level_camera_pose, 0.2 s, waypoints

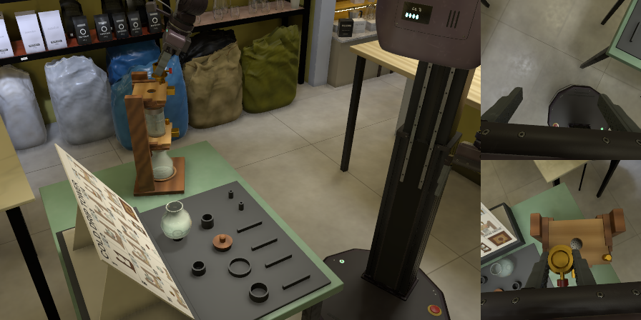R -229 472 1167, -49 87 -7, -13 0 99, 32. L 494 611 745, -22 94 -26, -77 -1 64, 110. Base. Camera 866, 0 56 83, 100 0 0
R443618542451587493487500599032 L623653436478594474423499564110 B500500500

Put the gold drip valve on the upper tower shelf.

R438619546451587494489500599000 L624653436478594474423499564110
